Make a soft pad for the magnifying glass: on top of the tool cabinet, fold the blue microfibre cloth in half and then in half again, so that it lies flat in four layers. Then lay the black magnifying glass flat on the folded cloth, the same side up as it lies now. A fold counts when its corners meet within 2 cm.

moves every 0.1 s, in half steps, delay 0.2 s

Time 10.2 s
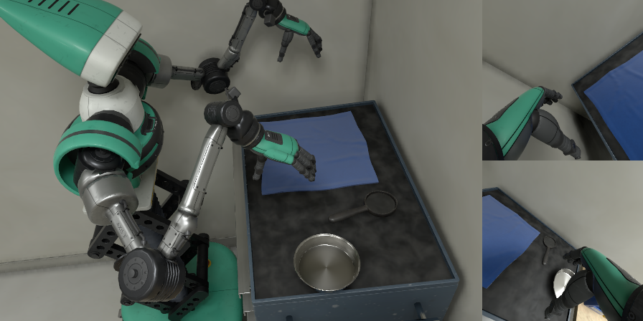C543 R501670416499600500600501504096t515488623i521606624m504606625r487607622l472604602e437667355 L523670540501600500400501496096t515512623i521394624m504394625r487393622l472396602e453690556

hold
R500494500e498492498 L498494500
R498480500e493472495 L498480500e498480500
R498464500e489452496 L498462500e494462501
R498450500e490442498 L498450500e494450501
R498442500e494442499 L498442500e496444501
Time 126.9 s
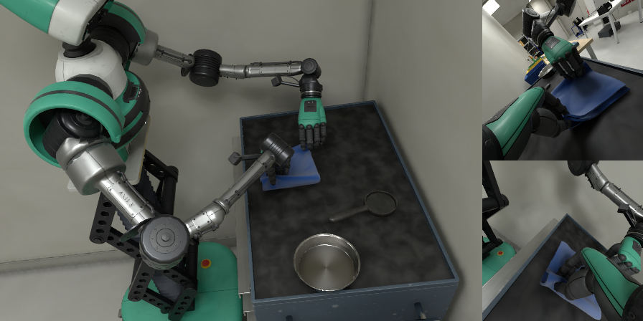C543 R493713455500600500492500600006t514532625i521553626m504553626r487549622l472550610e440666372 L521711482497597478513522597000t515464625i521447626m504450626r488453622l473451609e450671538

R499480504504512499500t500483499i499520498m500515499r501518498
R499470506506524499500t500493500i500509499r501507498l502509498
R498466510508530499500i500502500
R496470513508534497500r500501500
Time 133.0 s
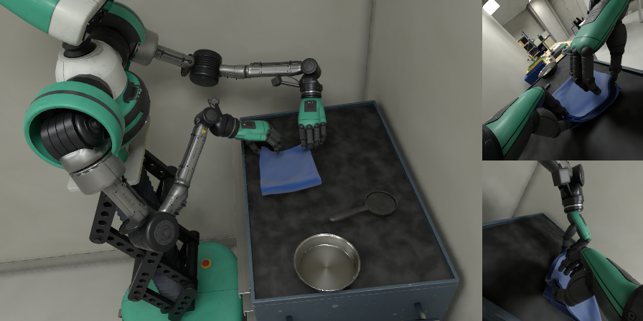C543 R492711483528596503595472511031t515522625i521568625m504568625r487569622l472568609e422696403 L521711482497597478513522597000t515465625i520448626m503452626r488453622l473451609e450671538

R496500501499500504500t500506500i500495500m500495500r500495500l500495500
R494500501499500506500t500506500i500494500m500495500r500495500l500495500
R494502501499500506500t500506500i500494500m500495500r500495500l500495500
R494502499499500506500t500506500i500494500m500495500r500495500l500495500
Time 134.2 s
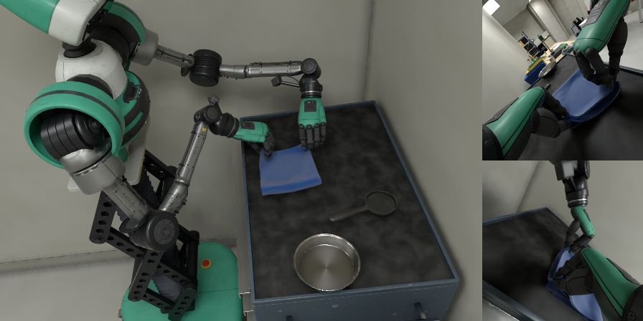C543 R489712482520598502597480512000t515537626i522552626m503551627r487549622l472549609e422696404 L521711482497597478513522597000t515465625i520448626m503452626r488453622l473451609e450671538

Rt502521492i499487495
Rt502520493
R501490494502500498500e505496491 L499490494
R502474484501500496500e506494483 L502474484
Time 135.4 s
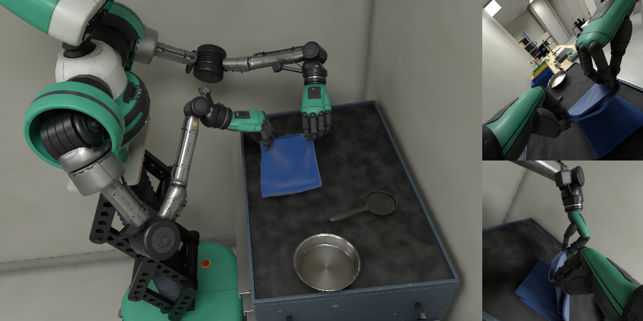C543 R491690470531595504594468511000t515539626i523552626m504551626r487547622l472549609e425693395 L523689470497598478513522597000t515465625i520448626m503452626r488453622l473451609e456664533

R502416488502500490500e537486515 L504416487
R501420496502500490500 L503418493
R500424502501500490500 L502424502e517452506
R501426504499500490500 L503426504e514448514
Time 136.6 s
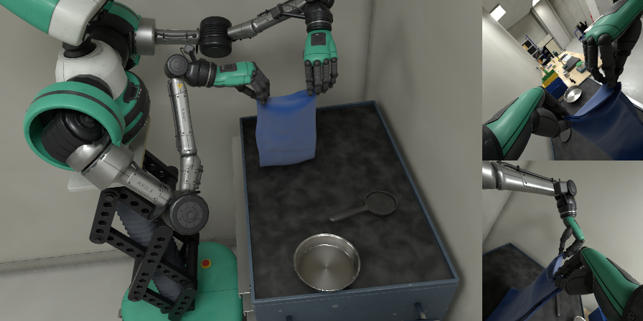C543 R492652467546588505588453510000t515539626i523552626m504551626r487547622l472549609e443684405 L524651466497598478513522597000t515465625i520448626m503452626r488453622l473451609e463642531

hold
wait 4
R503496492509500505500 L501496494498492500500
R508492483516498510500 L506494487498484500500
R510490474522498513500 L509492480498478500500
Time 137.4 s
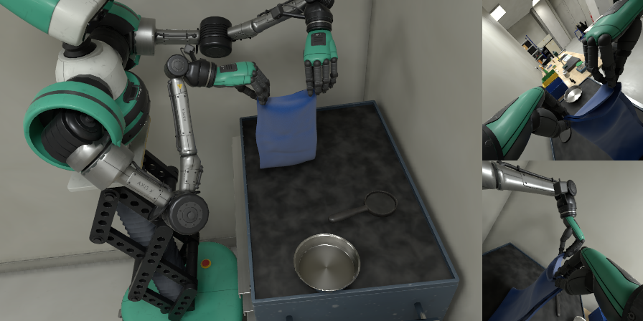C543 R492652467546588505588453510000t515539626i523552626m504551626r487547622l472549609e443684405 L524651466497598478513522597000t515465625i520448626m503452626r488453622l473451609e463643531

R512490470526498514500 L508490475496474499500
R510492474526498514500 L507490477496476499500
R509492480520498511500e495502493 L506492483496480499500
R504494489511500506500e502494488 L505496491498488498500
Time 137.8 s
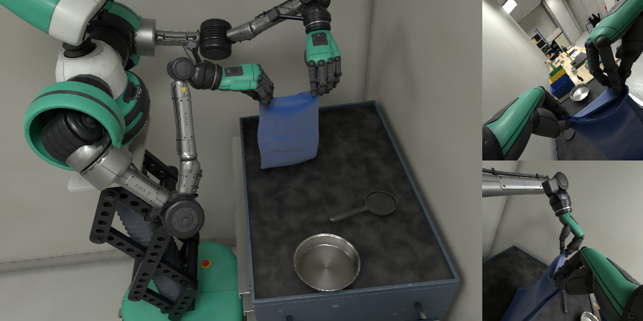C543 R494650463538590519592460505000t515539626i523552626m504551626r487547622l472549609e440686406 L526650462500597476498524597000t515465625i520448626m503451626r488453622l473451609e463645531

L502498498
hold
R500500500
hold
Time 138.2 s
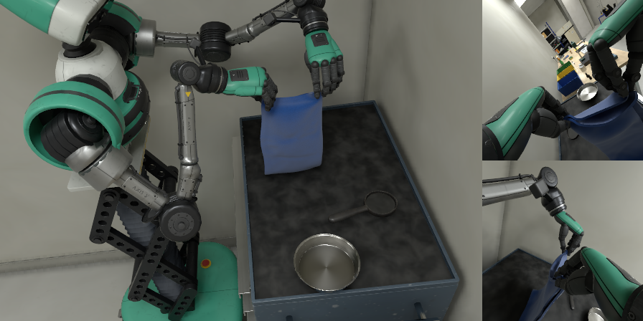C543 R495649460533590528594465502000t515539626i523552626m504551626r487547622l472549609e439686405 L527649460503597474490526596000t514465625i520448626m503451626r488453622l473451609e462647532

hold
hold
hold
hold
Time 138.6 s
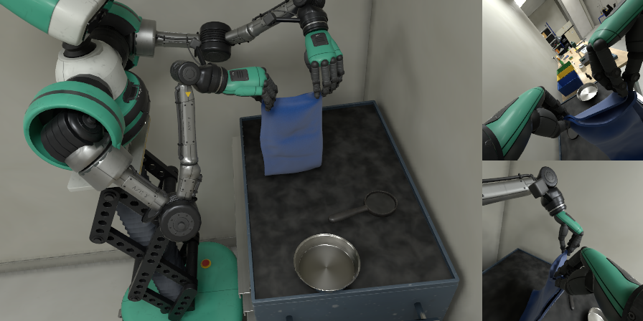C543 R495649460533590528594465502000t515539626i523552626m504551626r487547622l472549609e439686405 L527649460503597474490526596000t514465625i520448626m503451626r488453622l473451609e462647532

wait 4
R502498498508498503500
R503498493519498503500 L502498500
R503498492527498504500e474516490
R503496492531496506500e473514480 L502496500
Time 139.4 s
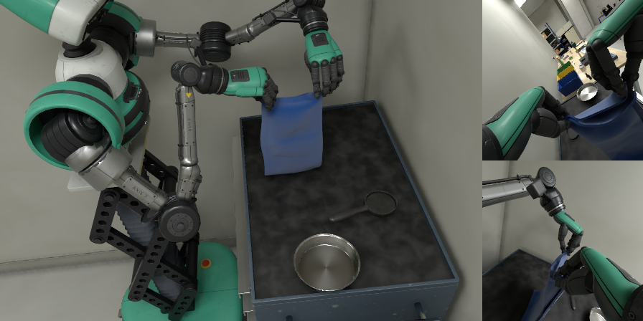C543 R495649460532589532594466501000t515539626i523552626m504551626r487547622l472549609e439687405 L527649460503597474490526596000t514465625i520448626m503451626r488453622l473451609e462647532

R505496491533496505500e470518488 L502496500
R505498491535496505500e464524503 L502494500
R505500493535496505500e461524510
R505498493533496505500e464518499 L500494502
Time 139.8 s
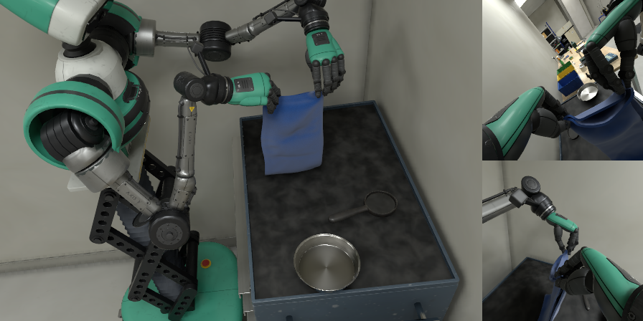C543 R496648459528581552595470496000t515539626i523552626m504551626r487547622l472549609e433690403 L528648460503597474490526596000t514465625i520448626m503451626r488453622l473451609e463646532

R505498493533496505500e464512489 L502496500
R505500491533496505500 L502496500
R505500491535496505500e465514493
R505500493535496505500e465512485 L502496500
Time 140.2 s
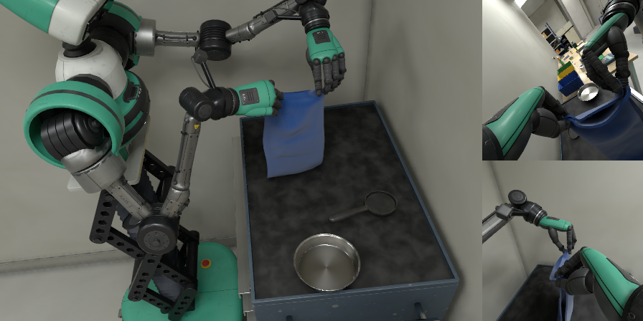C543 R497647459522567571597476492000t515539626i523552626m504551626r487547622l472549609e426694403 L528647460503597474490526596000t514465625i520448626m503451626r488453622l473451609e463645531

R505500493533496505500
R505500493533496505500e465508497 L502496500
R503500493533496505500e464506489 L502496502
R503500493533496505500 L502494500
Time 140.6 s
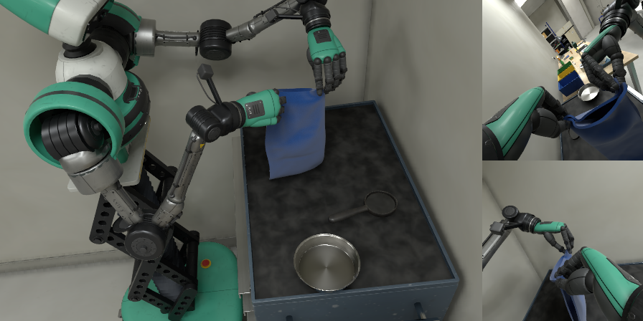C543 R498647457518548586598482490000t515539625i523552626m504551626r487547622l472549609e419697401 L529647460503597474490526596000t514465625i520448626m503451626r488453622l473451609e463645531

R503502493529498506500
R503500495525498504500e480506499 L500498500
L500498502
hold
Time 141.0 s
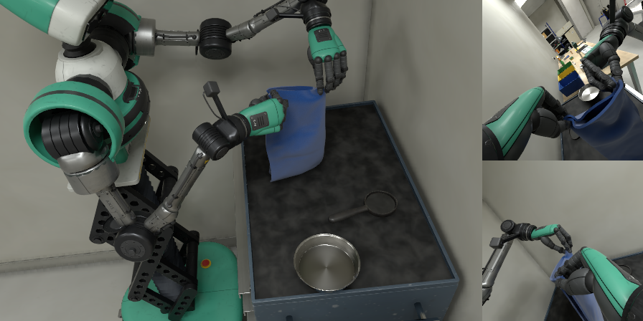C543 R499646457514528595599488489000t514539625i523552626m504551626r487547622l472549609e412699402 L529646460503597474490526596000t514465625i520448626m503451626r488453622l473451609e463644531

hold
L500500500
hold
hold
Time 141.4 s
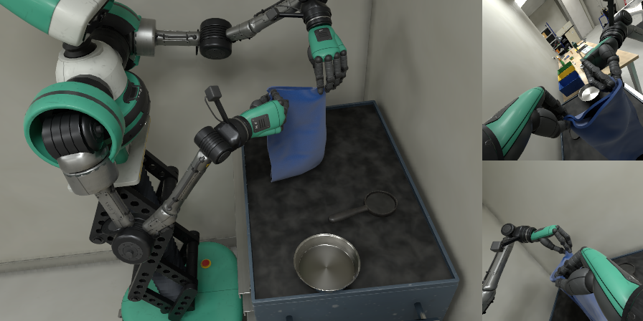C543 R499646456513525596599489489000t514539625i523552626m504551626r487547622l472549609e410699401 L529646460503597474490526596000t514465625i520448626m503451626r488453622l473451609e463644531

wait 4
R503490506502504500500 L503488504
R504482512502508500500 L505478509500500502500
R505476521502512500500e513496504 L509470519
R507476531504518499500e512496498 L510470527
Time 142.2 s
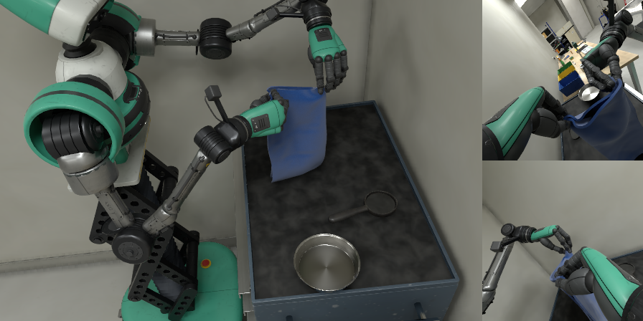C543 R499645457514524596599489488000t514539625i523552626m504551626r487547622l472549609e411699401 L529645460503597474490526596000t514465625i520448626m503451626r488453622l473451609e463643530

R506484540504524499500e503500508 L509476535
R503494546504530499500e496506525 L508488541
R499496551506532497500e492510540 L509492547
R500500553504532497500e491510550 L507496549
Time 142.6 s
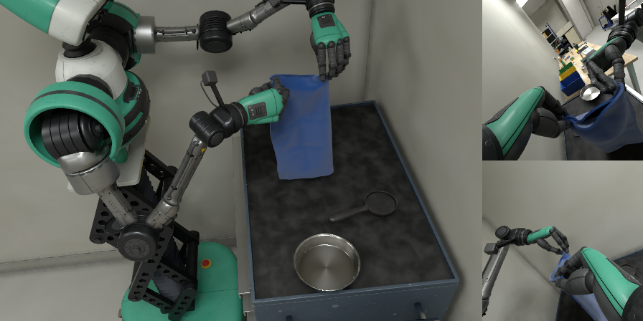C543 R501641463526522594596489476000t514539625i523552626m504551626r487547622l472549609e413698402 L531640465502597474490526596000t514465625i520448626m503451626r488453622l473451609e464638531

R502502552504532499500e494508557 L507498547
R501500550504532499500e497504559 L507496546
R501502546504534497500e496502557 L506498542
R500500540502534498500e502498552 L505498536
